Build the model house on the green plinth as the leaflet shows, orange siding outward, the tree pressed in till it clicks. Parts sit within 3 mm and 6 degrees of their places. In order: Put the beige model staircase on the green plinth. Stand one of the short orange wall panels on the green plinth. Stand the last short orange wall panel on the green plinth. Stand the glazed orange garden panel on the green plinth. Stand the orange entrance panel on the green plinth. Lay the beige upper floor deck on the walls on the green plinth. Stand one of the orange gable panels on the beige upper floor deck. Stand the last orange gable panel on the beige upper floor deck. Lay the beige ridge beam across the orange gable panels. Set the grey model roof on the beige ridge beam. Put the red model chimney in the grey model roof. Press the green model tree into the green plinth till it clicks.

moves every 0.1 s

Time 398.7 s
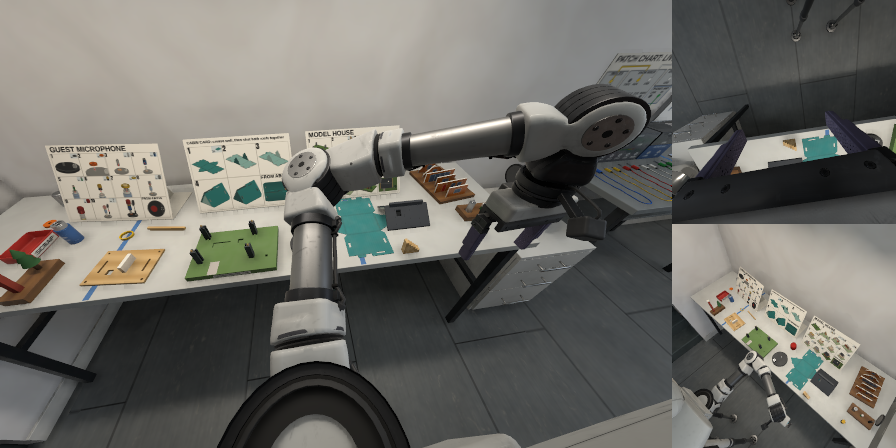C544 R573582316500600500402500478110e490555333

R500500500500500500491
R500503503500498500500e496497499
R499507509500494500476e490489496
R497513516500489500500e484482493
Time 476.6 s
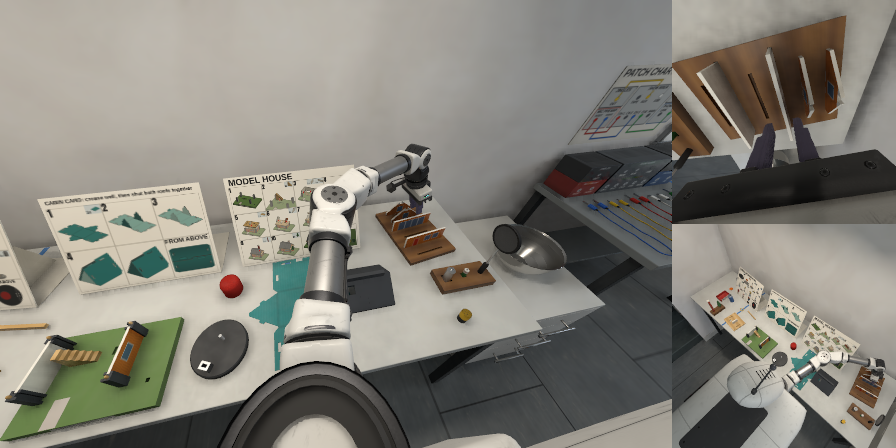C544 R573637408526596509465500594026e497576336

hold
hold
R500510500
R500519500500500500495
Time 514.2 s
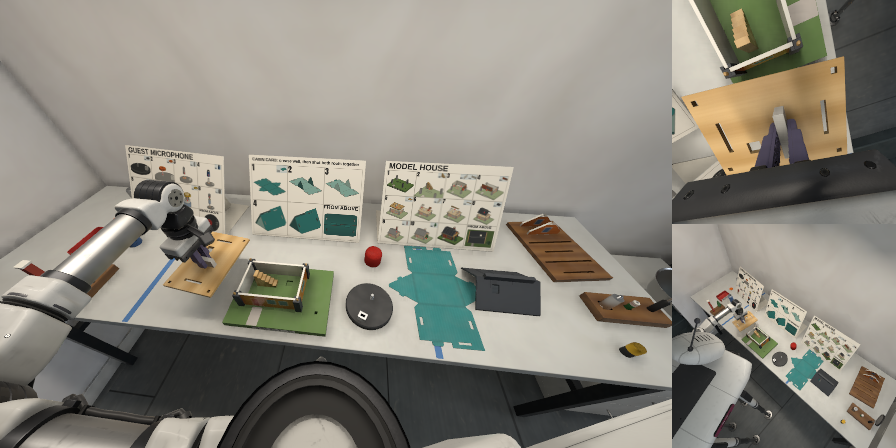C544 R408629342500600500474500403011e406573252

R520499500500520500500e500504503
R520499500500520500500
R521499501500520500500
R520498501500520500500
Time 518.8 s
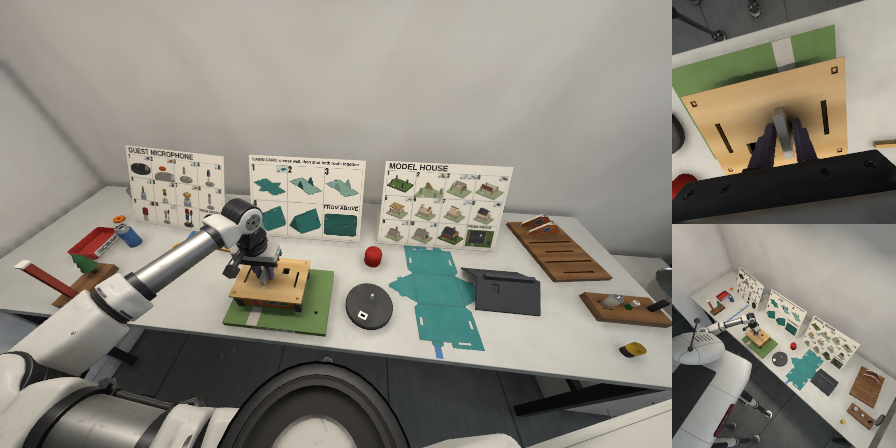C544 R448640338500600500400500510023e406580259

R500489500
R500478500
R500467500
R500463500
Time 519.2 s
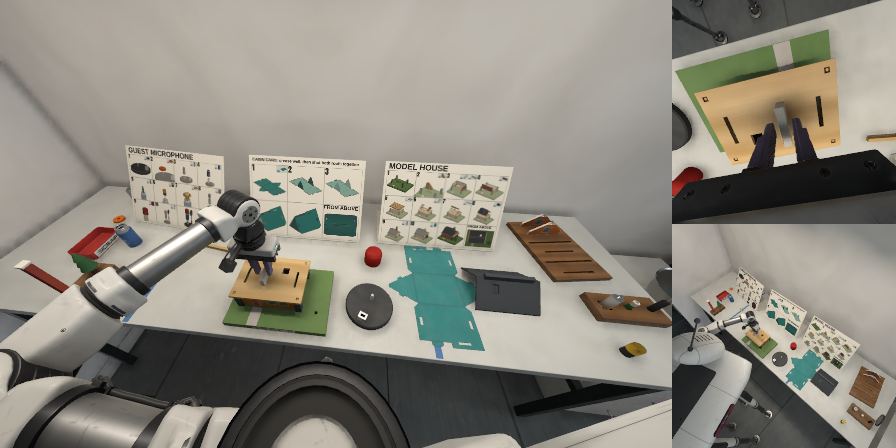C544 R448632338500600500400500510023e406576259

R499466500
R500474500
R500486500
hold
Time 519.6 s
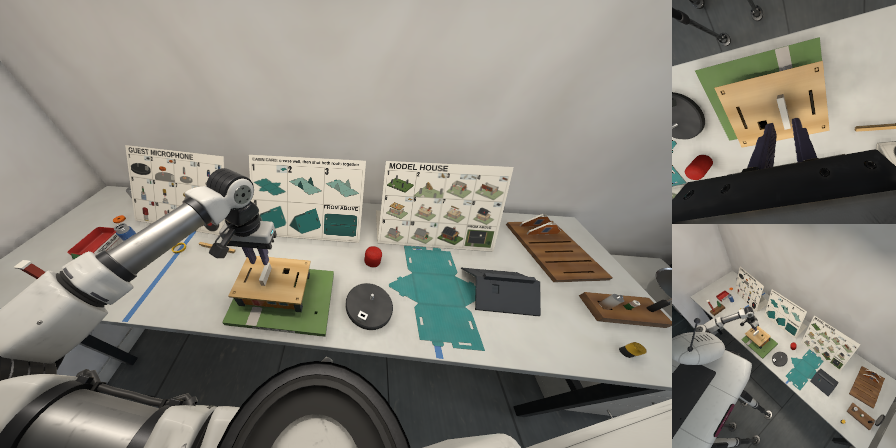C544 R448621338500600500400500510023e406571259

hold
hold
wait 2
B500498500
B500495500
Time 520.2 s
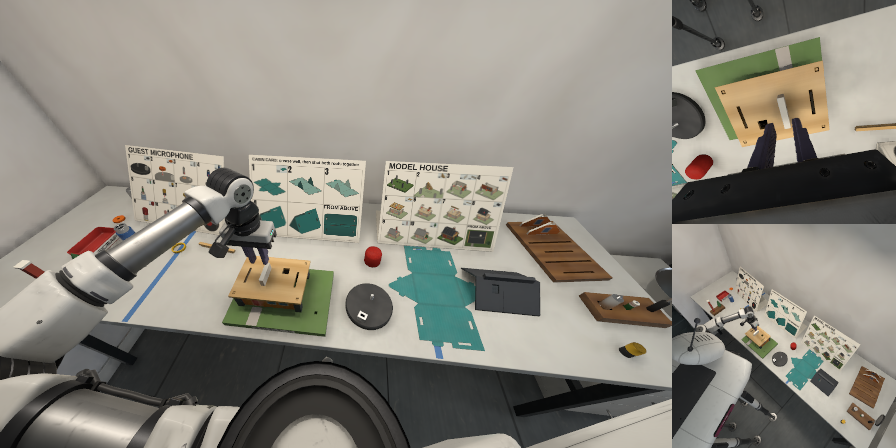C544 R448621338500600500400500510023e406571259

B500491500
B500487500
B499483500
B499479500
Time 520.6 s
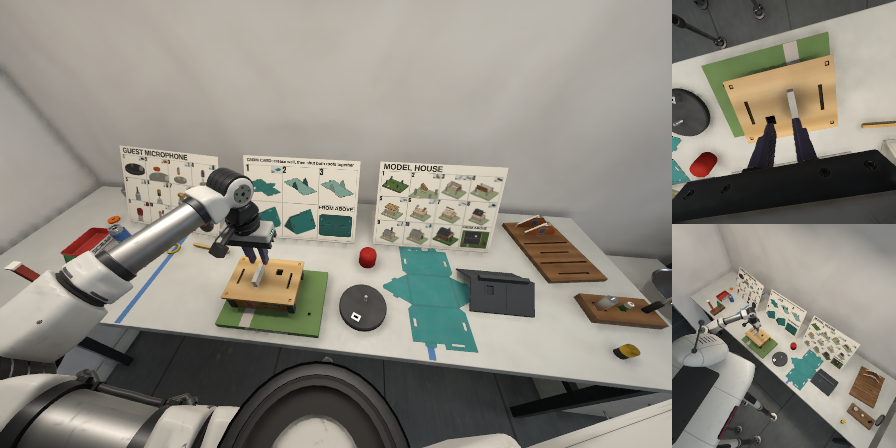C544 R448621338500600500400500510023e406571259

B499475500
B500472500
B500469500
B500466499
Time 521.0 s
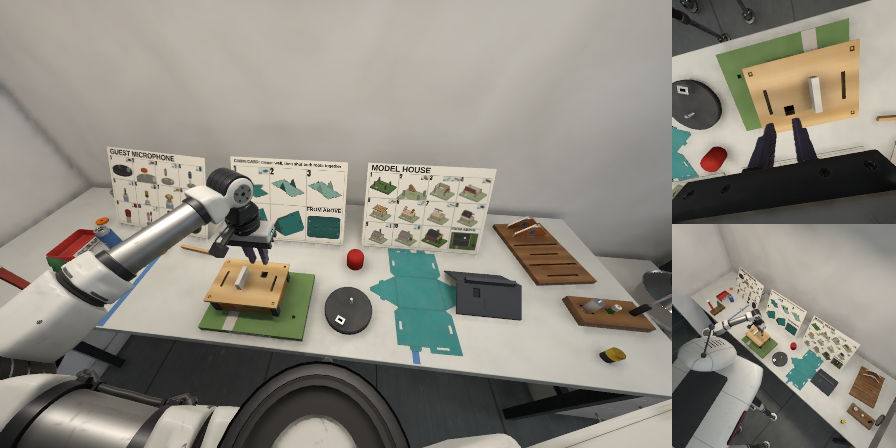C544 R448621338500600500400500510023e405571258

B499463499
B499460500
B499458500
B499456500
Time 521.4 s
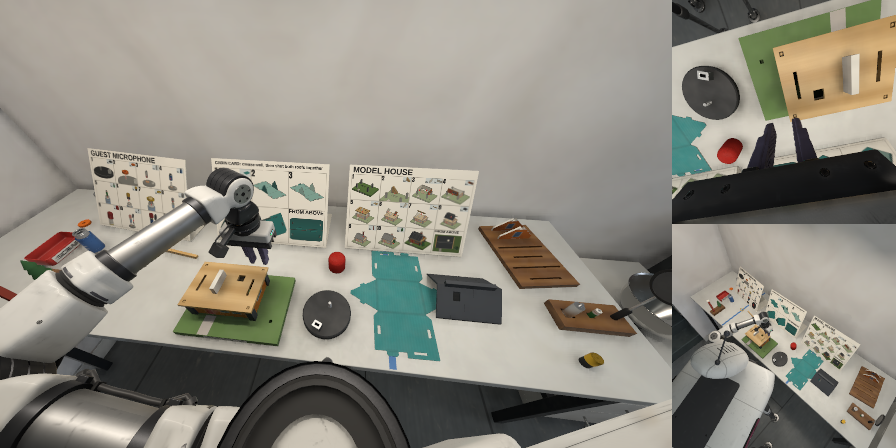C544 R448621338500600500400500510023e404571258

B499455499
B499454500
B499453500
B499452500
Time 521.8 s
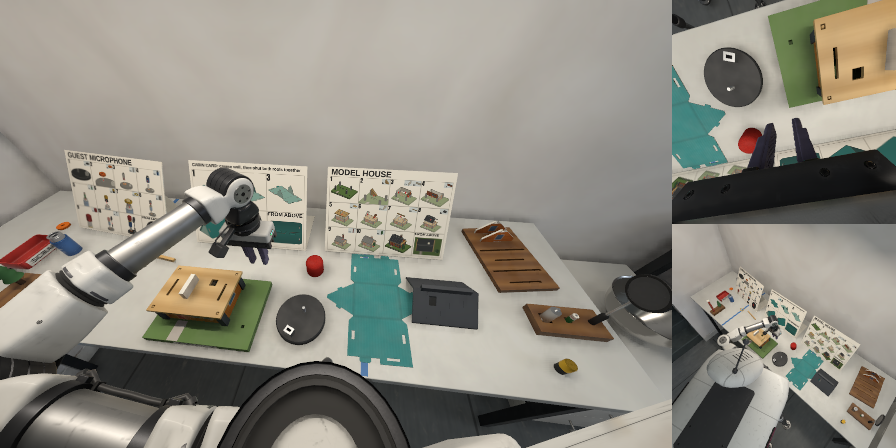C544 R448621338500600500400500510023e404571258

B499452499
B499452499
B499453499
B499453500
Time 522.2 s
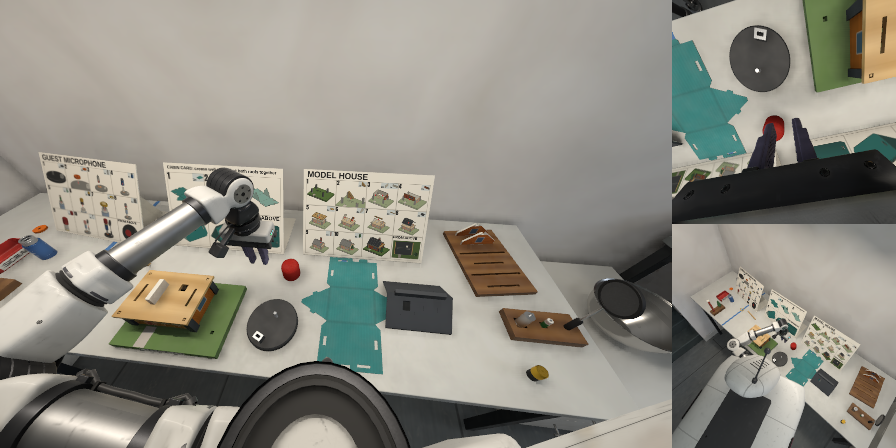C544 R448621338500600500400500510023e406571259

B499454500
B499456500
B499458499
B499460499
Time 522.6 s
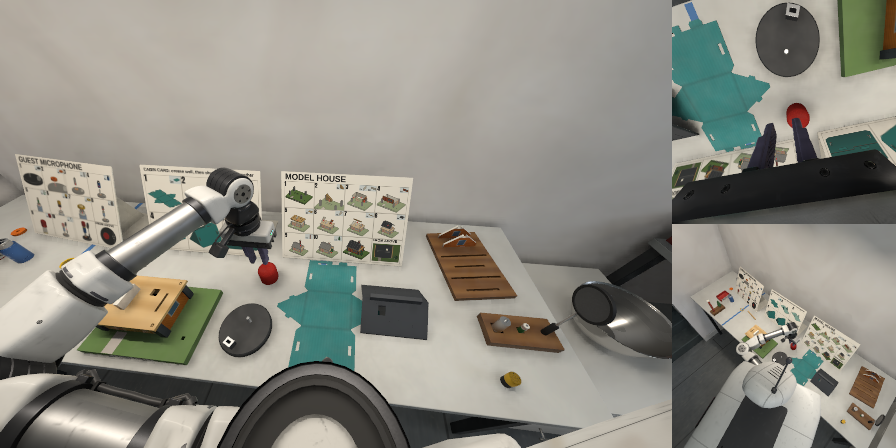C544 R448621338500600500400500510023e404571258

B499462500
B500465500
B500468500
B500471500
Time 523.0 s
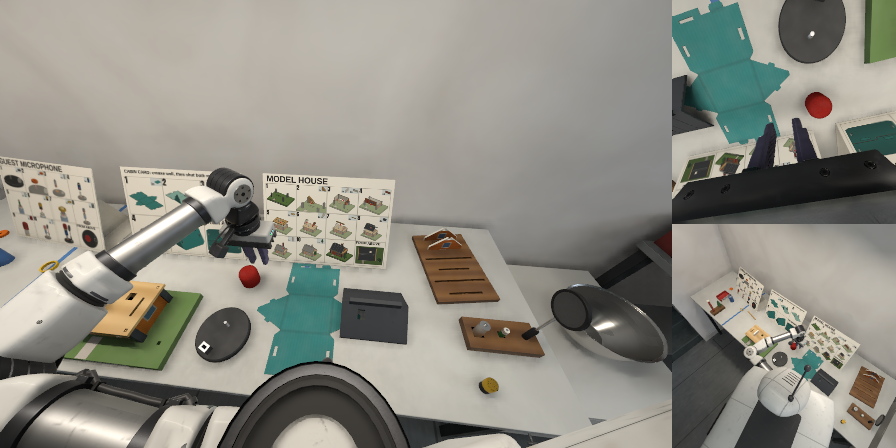C544 R448621338500600500400500510023e405571258

B499474500
R500499500 B499477500
B499481499
B500485500
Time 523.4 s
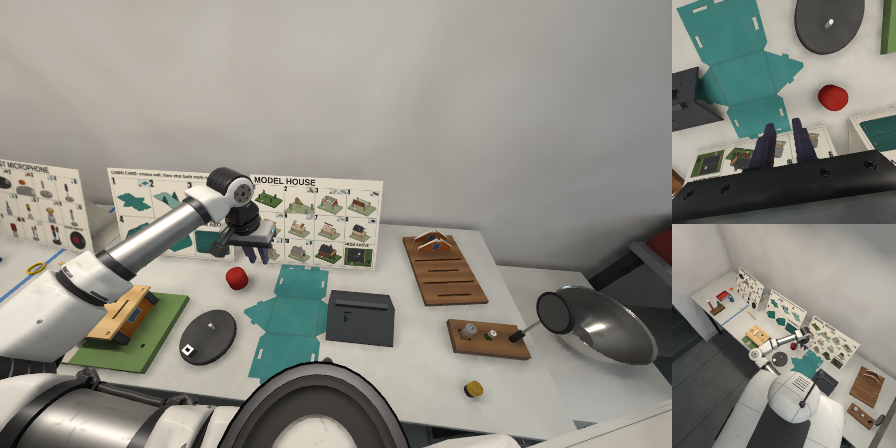C544 R448621338500600500400500510023e405570259

B500490500
B500493500
hold
hold
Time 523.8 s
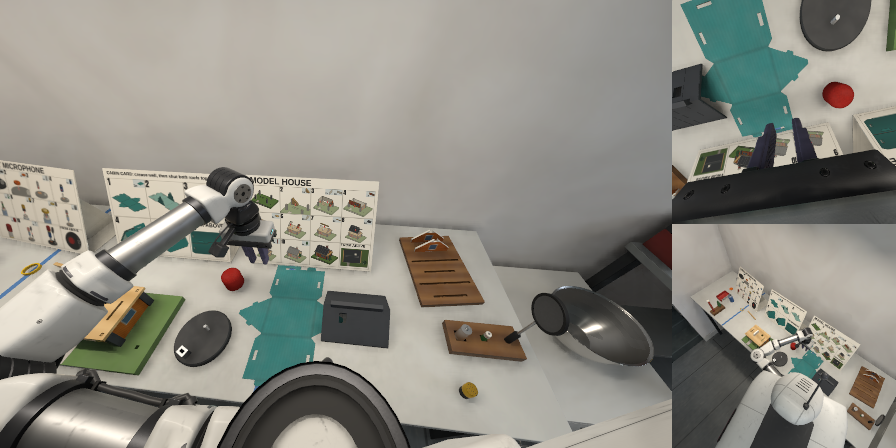C544 R448621338500600500400500510023e406570259

hold
hold
R511501503500496500500
R524502507500491500500
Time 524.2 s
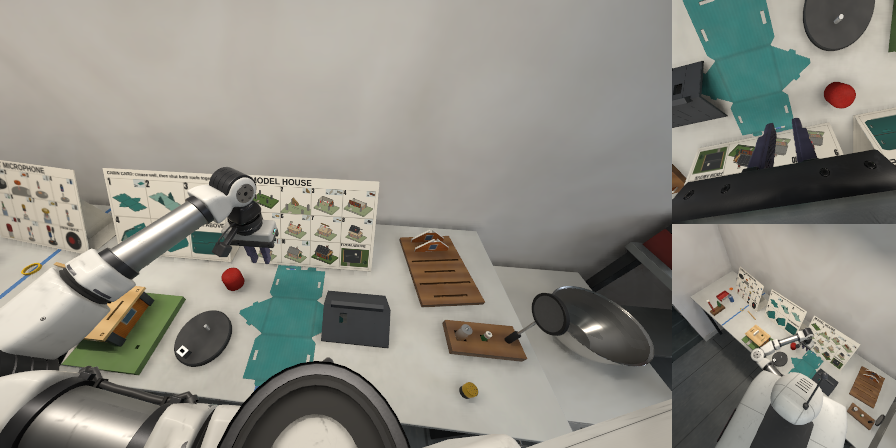C544 R451621339500600500400500506023e407570260

R537503511500487500500
R545503513500484500504
R551503514500482500500
R553504514500480500500
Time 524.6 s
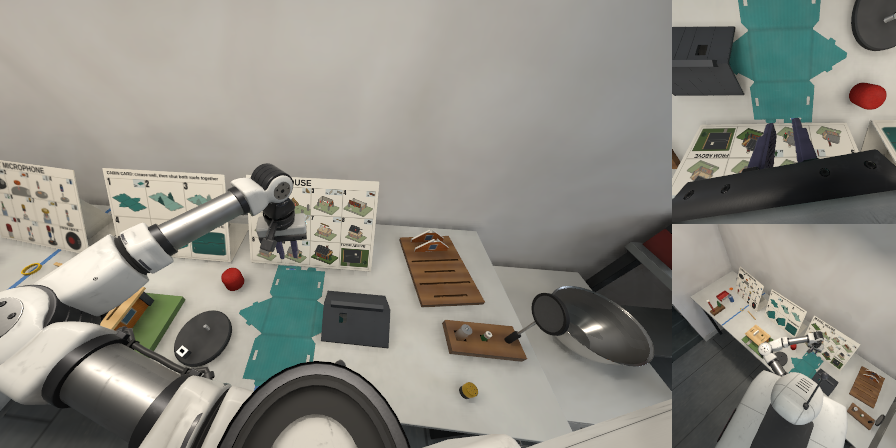C544 R469622345500600500401500483023e410568274

R554504515500480499500
R554504515500480499505
R554504516500480500505
R554504515500480500505
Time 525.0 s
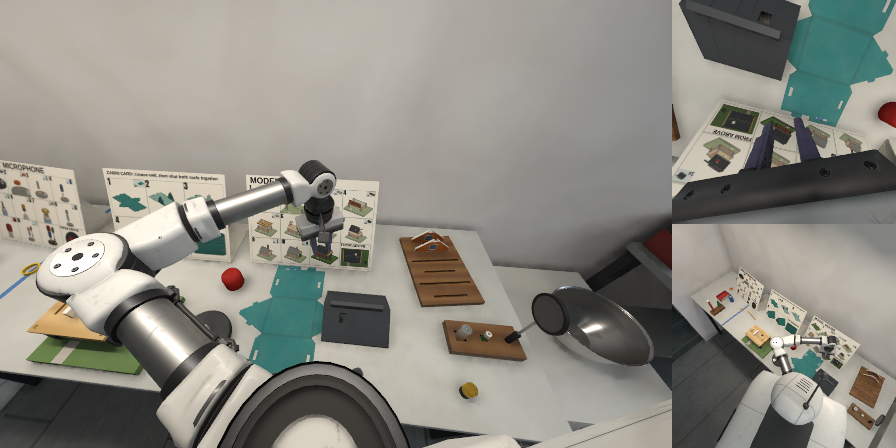C544 R491624351499600499410499456028e419566293

R554504515500480500497
R554504515500480499500
R554504516501480499500
R554503516501480500500
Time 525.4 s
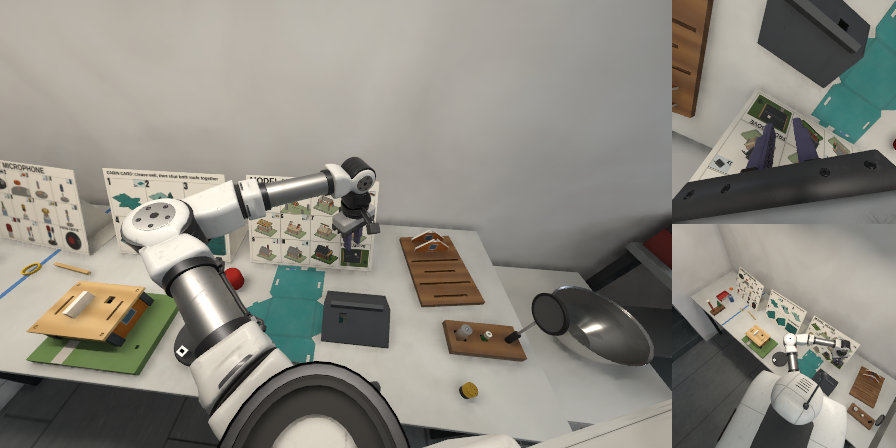C544 R513626357500600500426500433025e433565310

R554503516500480500500
R555504515500480500500
R554504515501480499500
R554504516501480500500
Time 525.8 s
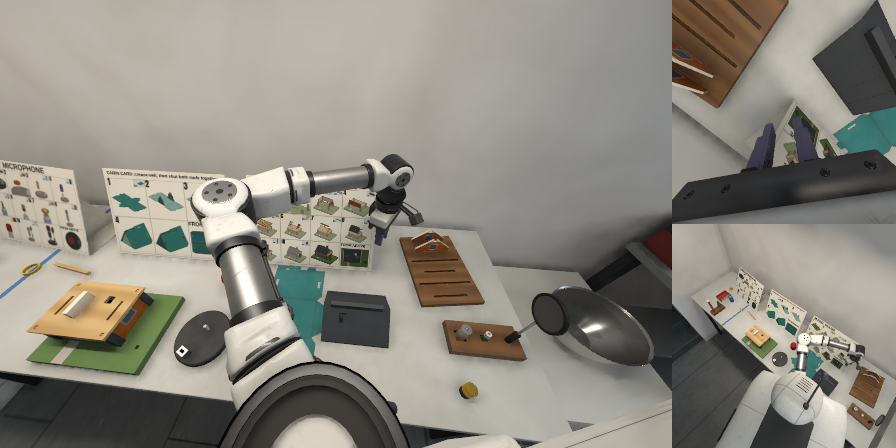C544 R535627363500600500447500415025e452564324

R554503516501480500500
R555504516500480500500
R554504516500480499500
R554504516501480499500
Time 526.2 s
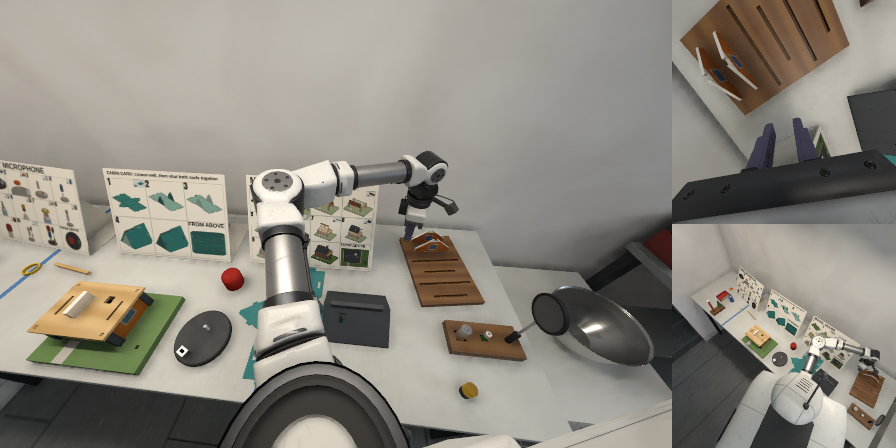C544 R558629370500600499473499404025e473565332

R553504516501480500500
R553504515501480500500
R550505514501481500500
R543507513501484500500
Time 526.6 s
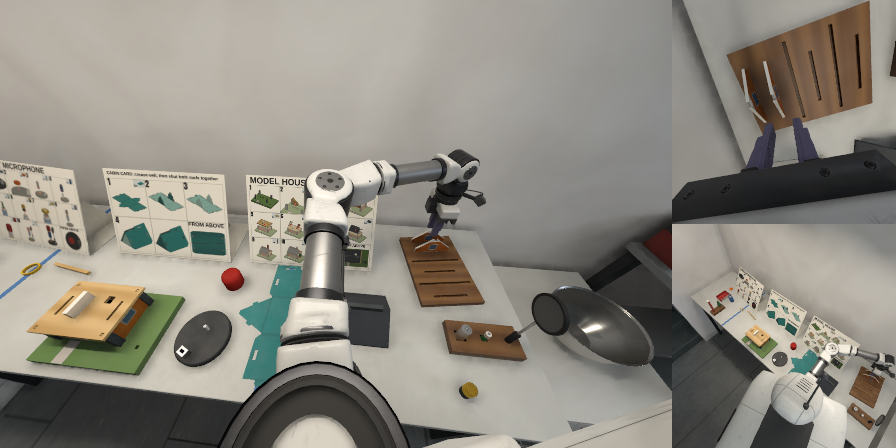C544 R576630375500600500498500400025e495567336

R527513509500490500500
R511518504
R501515502
R499506501501500499500
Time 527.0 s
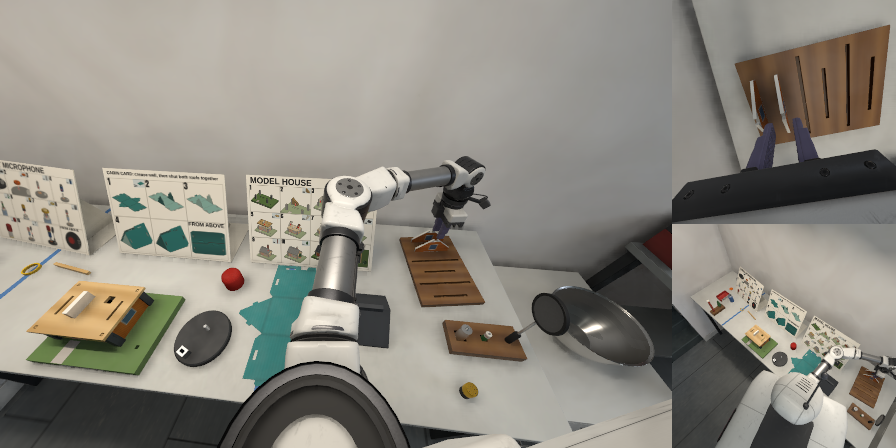C544 R583636377499600499507499400025e504571336

hold
hold
R500500500
R501506500500501500500
R503515500
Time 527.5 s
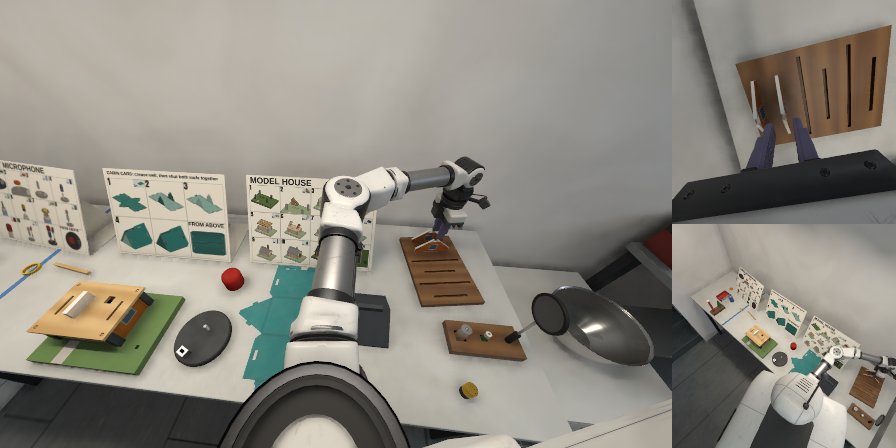C544 R584637377500600500506500400025e504571336

R503524500500501500496
R502527501
R501526501500500500495
R500525500
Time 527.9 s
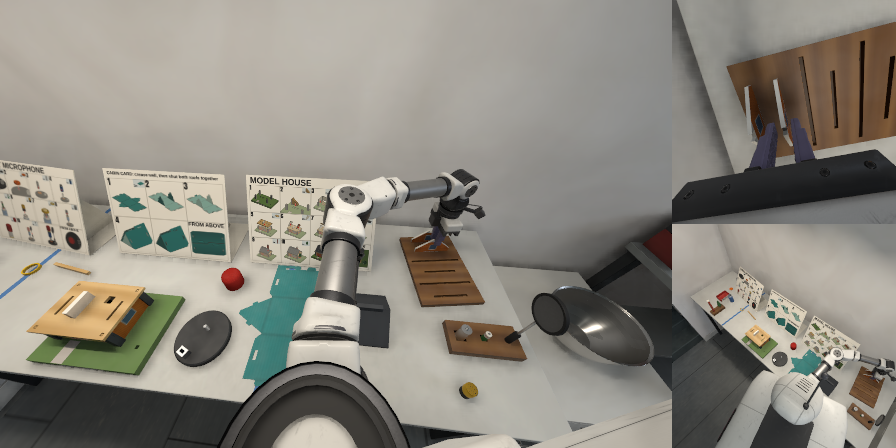C544 R584647378500600500506500400020e505576336

R500518500
R500509500
hold
hold
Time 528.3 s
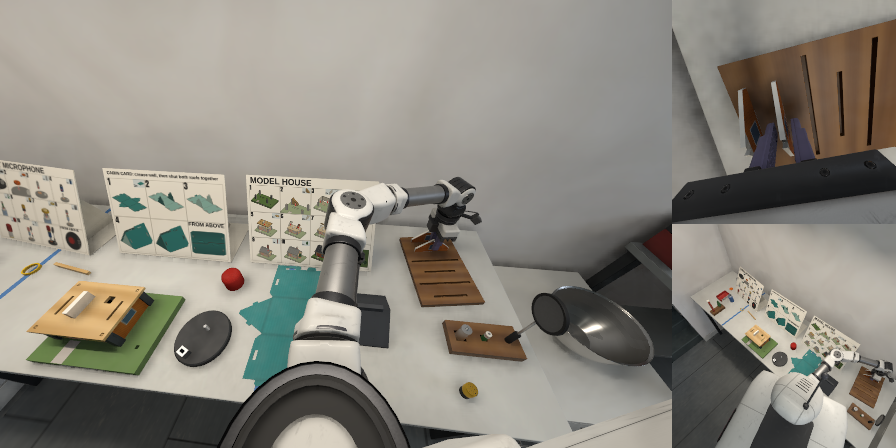C544 R584652378500600500506500400020e506579336

R500500500500500500480
hold
hold
hold
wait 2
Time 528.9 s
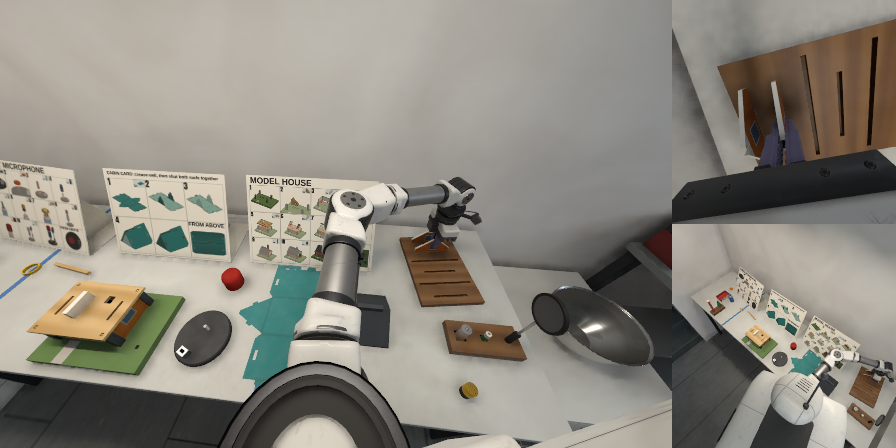C544 R584652377500600500506500400006e506579336

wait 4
R500490500
R500480500
R500468500
R500465500
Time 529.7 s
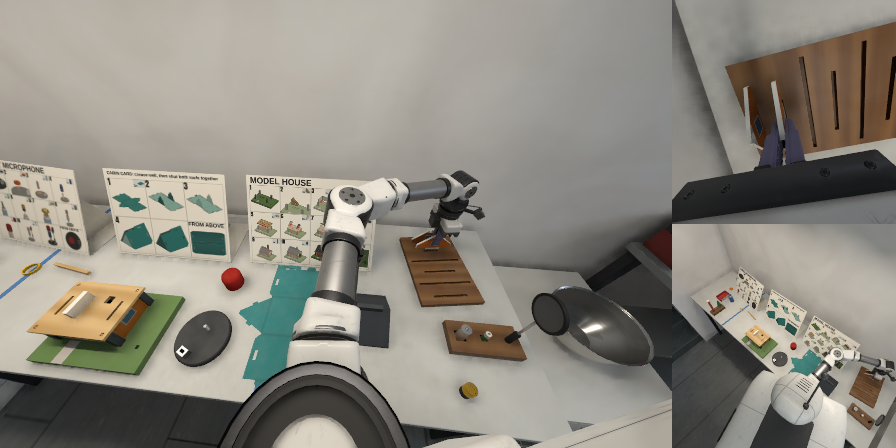C544 R584645378500600500506500400006e505575336

R500466500
R500474500
R500485500
R500495500
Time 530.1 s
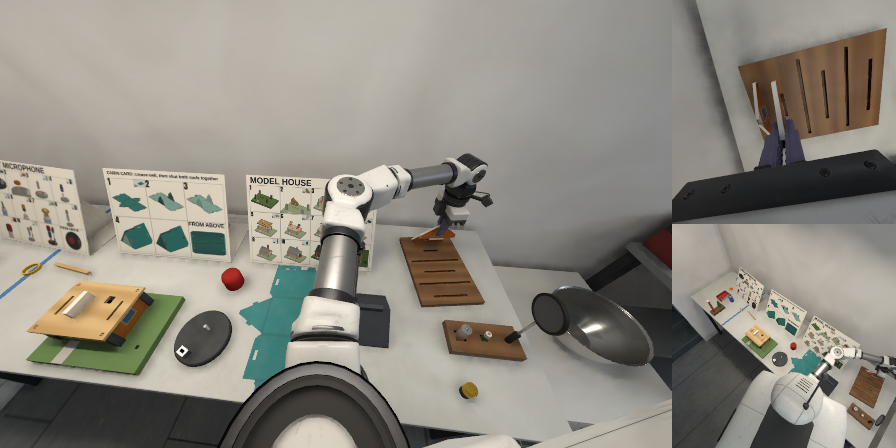C544 R584634378500600500506500400006e505570336

hold
hold
R491492497500498500500
R481484494500496500500
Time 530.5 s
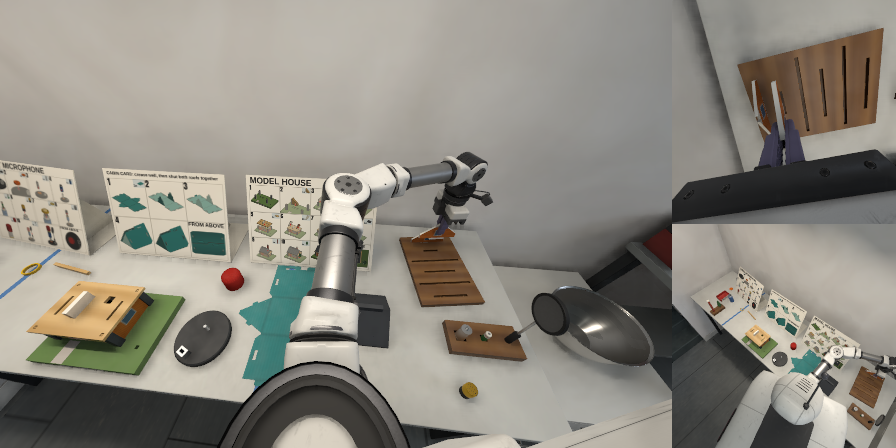C544 R583633377500600500506500400006e503569336

R468478491500493500500
R459480488500491500500
R451485486499490500500e447490495
R446492485499490500500
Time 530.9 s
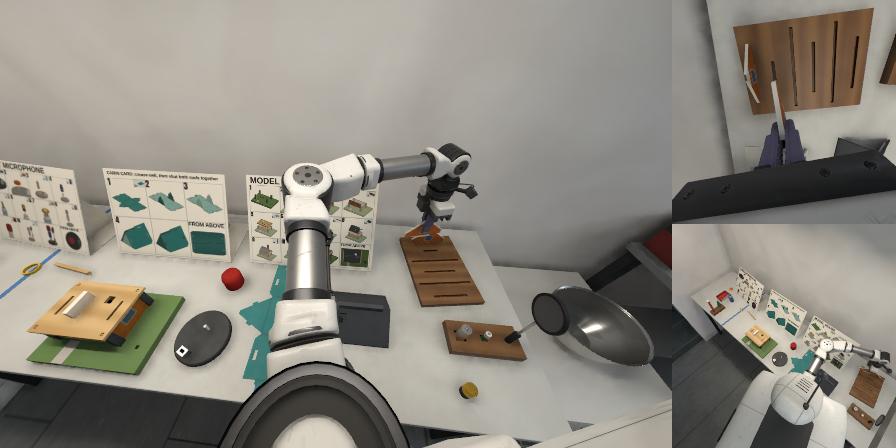C544 R565625372500600500519500402006e486563335

R443496484499490500500
R443499483499490500500
R444499483499490500500
R444500484499490501500
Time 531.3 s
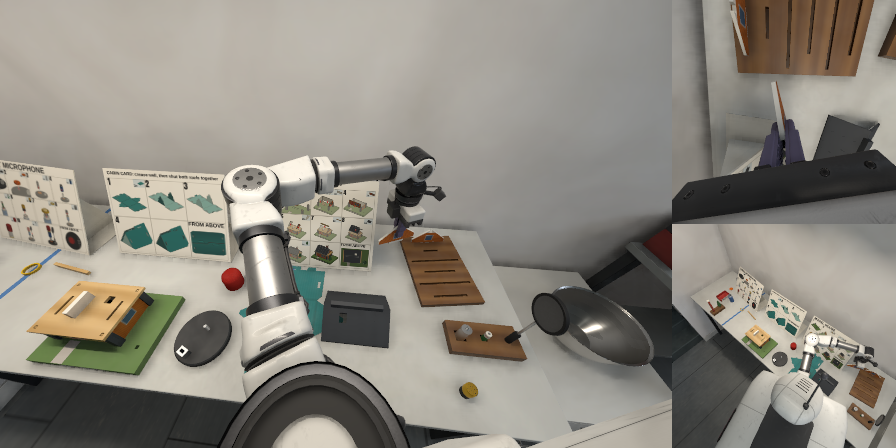C544 R543624365501600500533500406006e463561328

R443500484499490501500
R443500484499490500500
R443499484500489500500
R444499484500490500500
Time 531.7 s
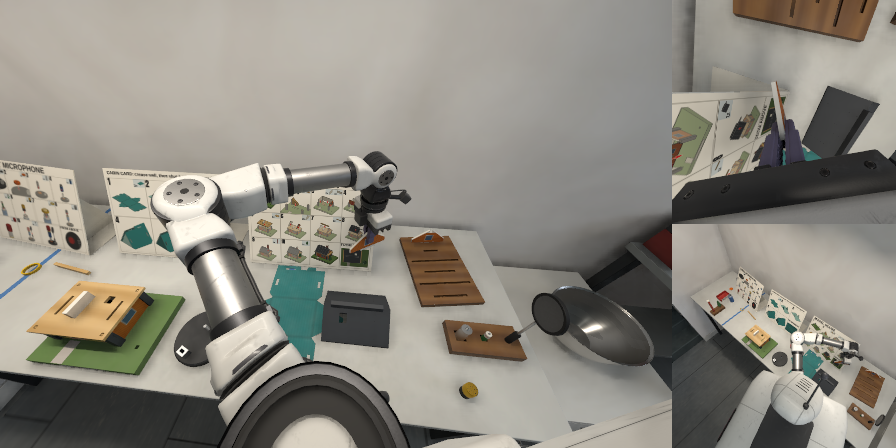C544 R520624359500600501546500411006e443558317

R444499483499490500500
R444500484499490500500
R444499484499490501500
R444499484500490501500
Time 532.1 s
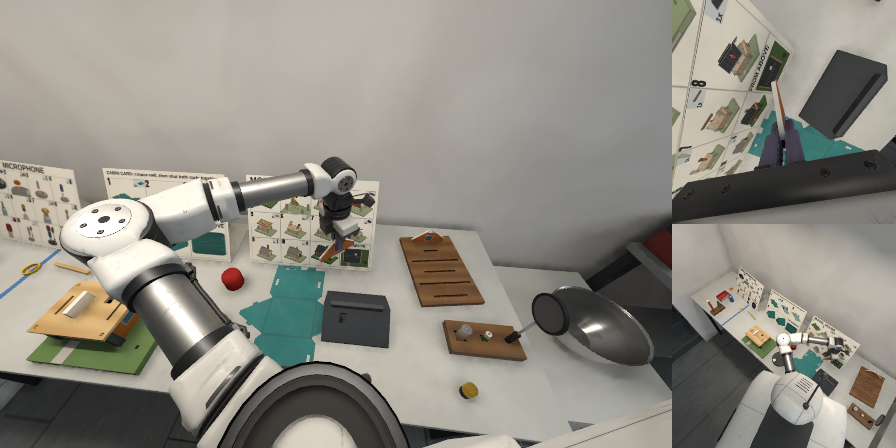C544 R497623352500600500558500418006e427557300

R444499484500490500500e469502454
R444500484500490500500e471504452
R444500484499490500500
R444499484499490501500
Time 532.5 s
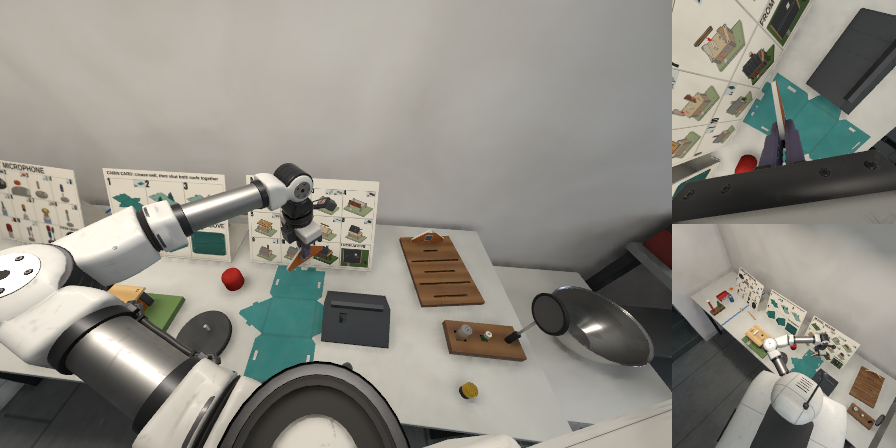C544 R474623346501600500569499428006e415558281

R444499484500490501500
R444499484500490500500
R444500484500490500500
R444499485500490500500
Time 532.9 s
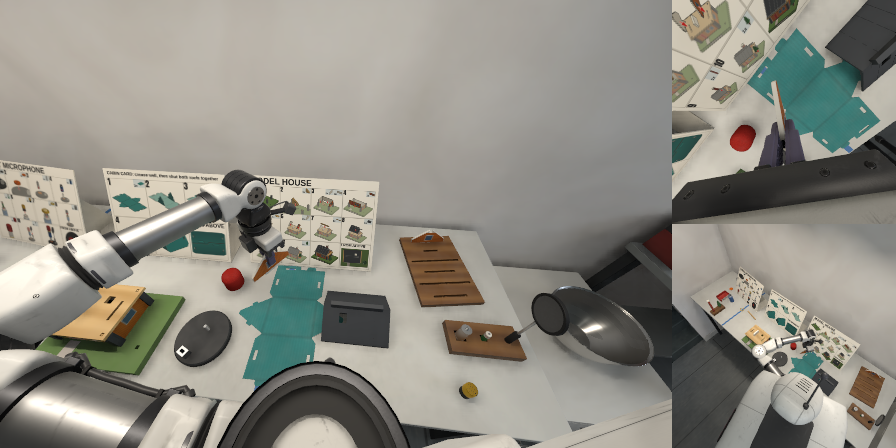C544 R452623339501600500578500438006e409559262

R444499485500490501500
R444499484500490500500
R444500484500490500500
R444500484500490500500
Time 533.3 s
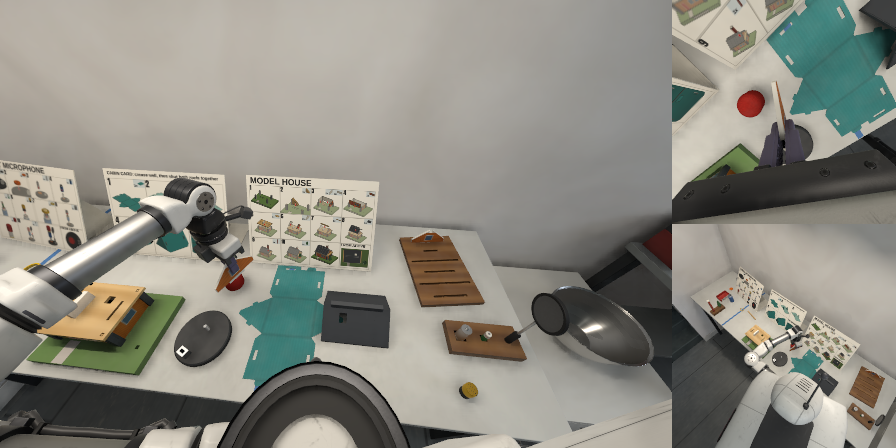C544 R429623332501600500586499450006e407560246

R444499484499490501500
R444499484499490501500
R444499484500490501500
R444500484500490501500
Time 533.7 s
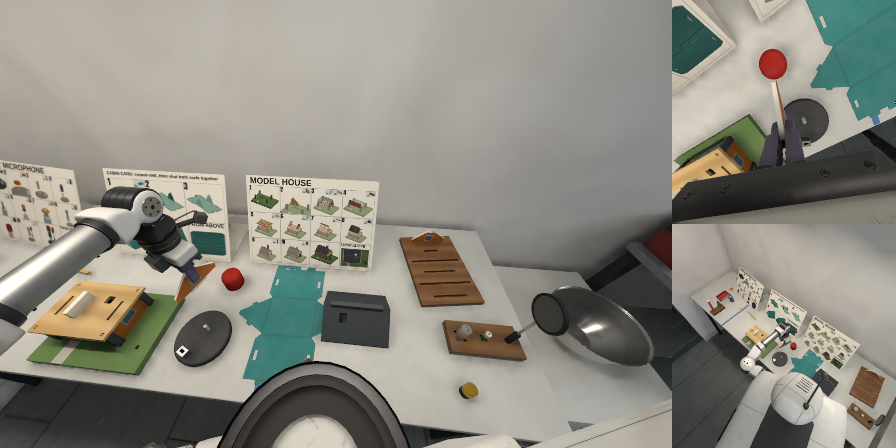C544 R406622326501600500593500462006e407560236

R444500485500490500500
R444499485500490500500
R444499484500490501500
R444499484500490501500
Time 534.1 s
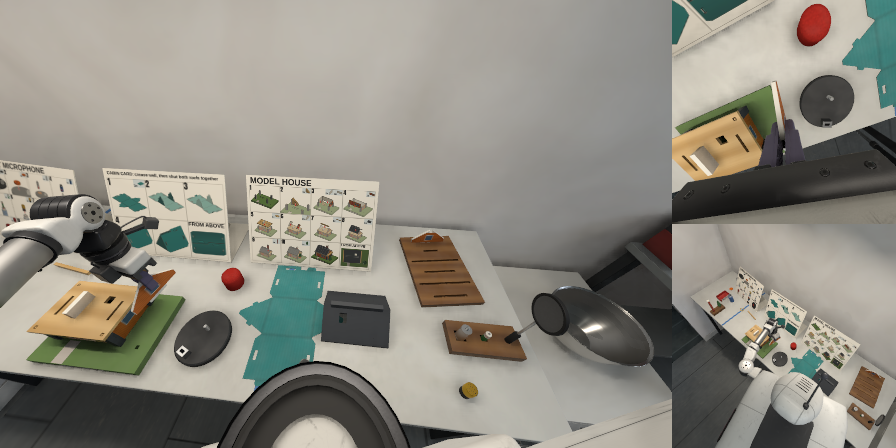C544 R383622319501600500597499476006e408562232

R444500484500490501500
R444500485500490501500
R448502486500491501500
R455506488500492501500
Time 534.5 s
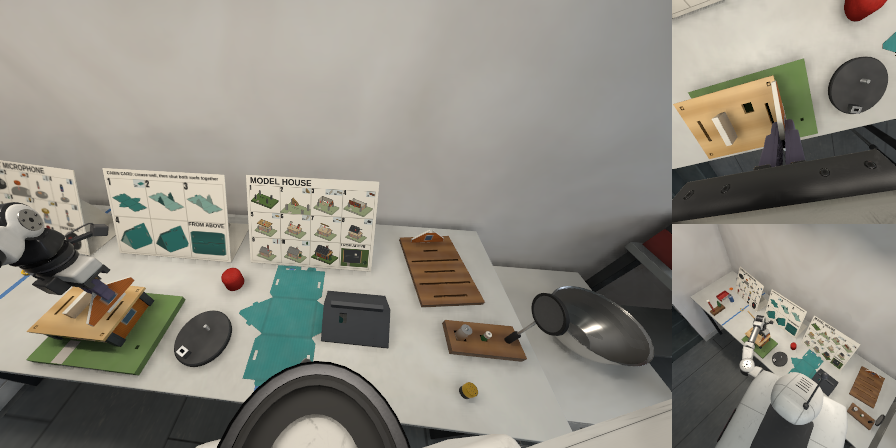C544 R362623313501600500599499489006e407564234

R472513492
R488518498
R498514500
R500506500500500500500
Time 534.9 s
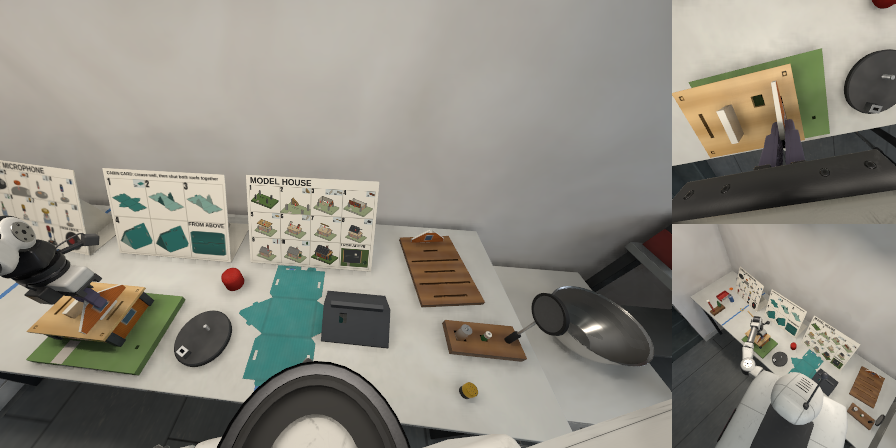C544 R357628311500600500600500491006e406567236

hold
hold
hold
R500503504
R500507507
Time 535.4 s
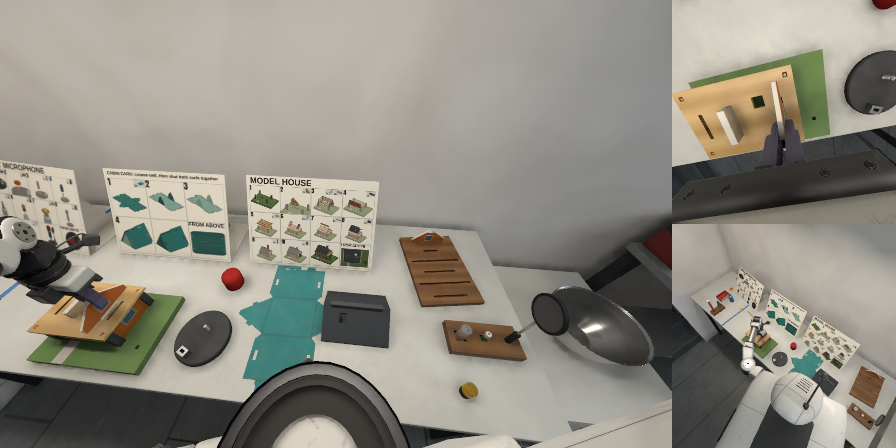C544 R356629312500600500600500492006e406567237

R500509507
R500509504
R500507501
R500506500
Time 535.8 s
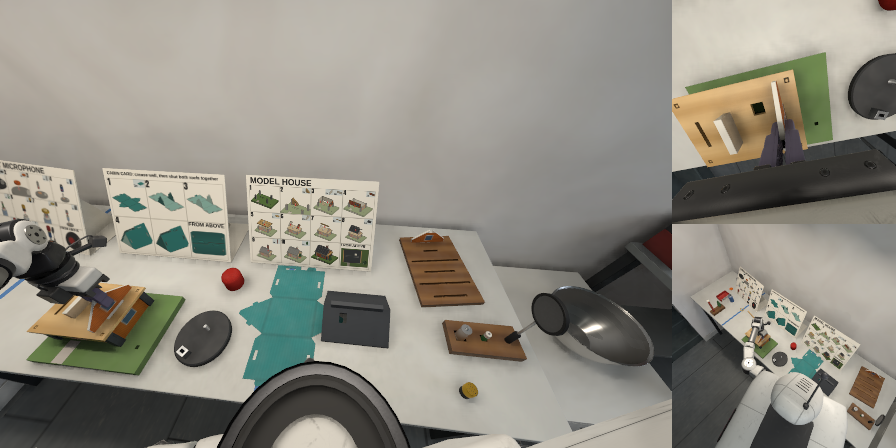C544 R356632314500600500600500492006e406569238

R500505500
R500506500
R500507500
hold
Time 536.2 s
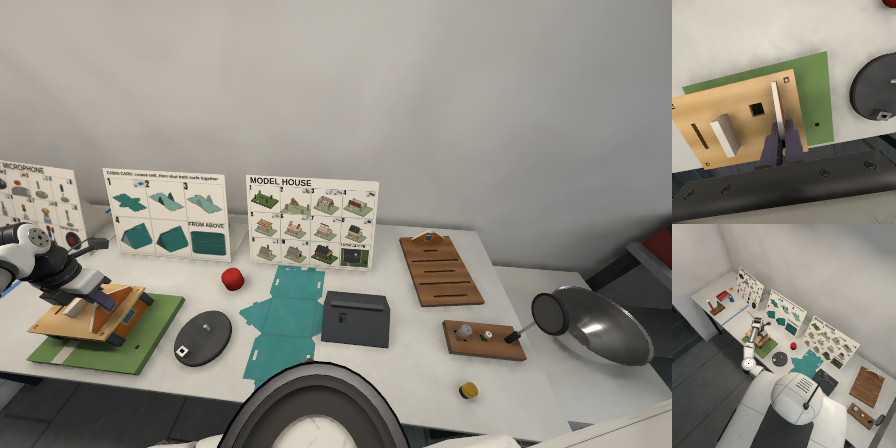C544 R356634313500600500600500492006e406570238

hold
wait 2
R500501500499500500515
R500501500499500500511
hold
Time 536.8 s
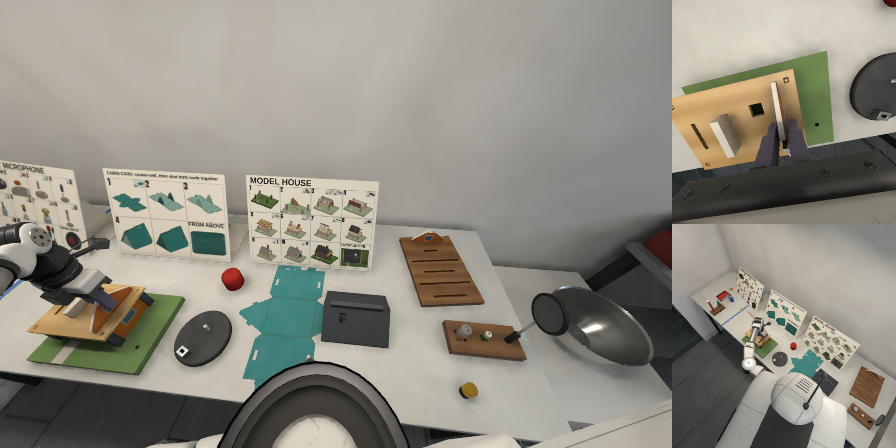C544 R356634313500600499600500491020e406570238

hold
hold
hold
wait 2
R500488500
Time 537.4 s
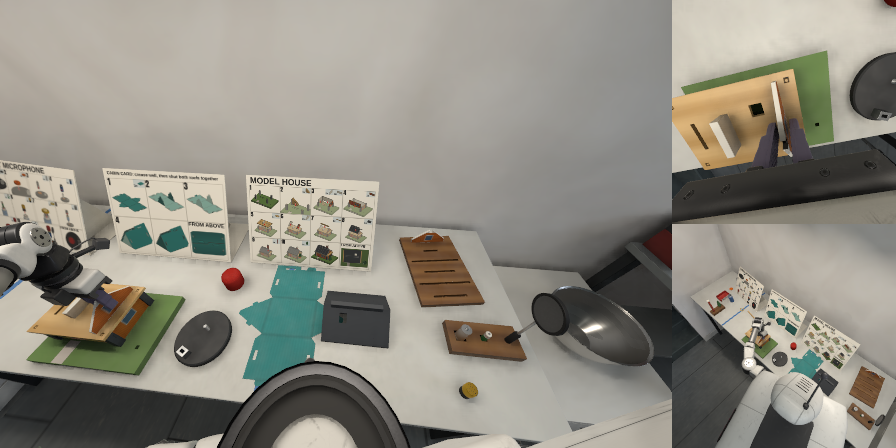C544 R356634313500600499600500492017e406570238

R502476500500500500505
R511466500501498500500
R523466501501496500500e503484489
R539477501500493500500
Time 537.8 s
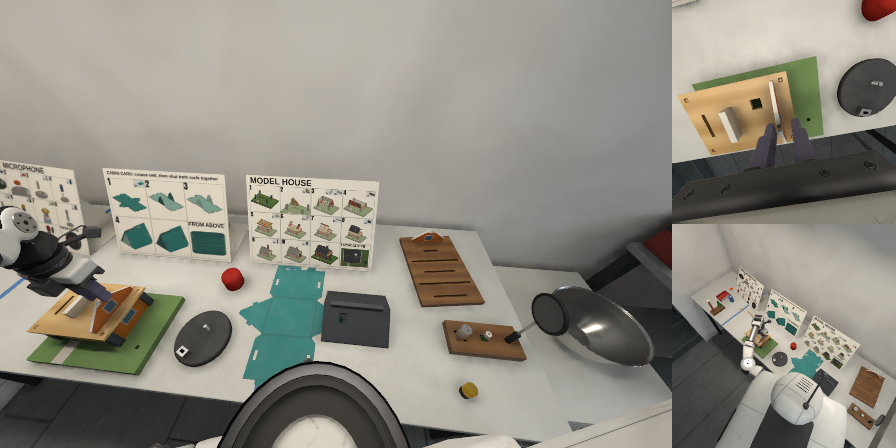C544 R361622314500600500600500494022e407564236

R551493501500490500500
R558502501500488499500
R559503501500488499504
R560503501500488499500
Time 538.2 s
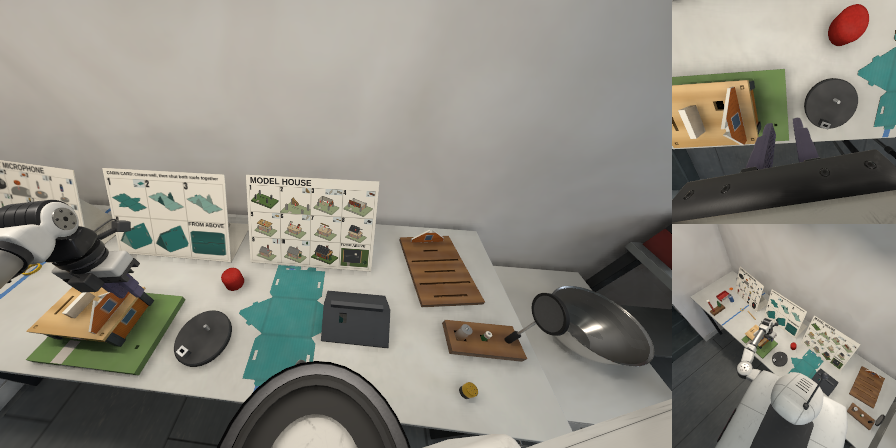C544 R382621314500600500600500509026e409560228

R560503502500488499500
R560503504500488499500
R559503505500488499500
R559503508500488499500
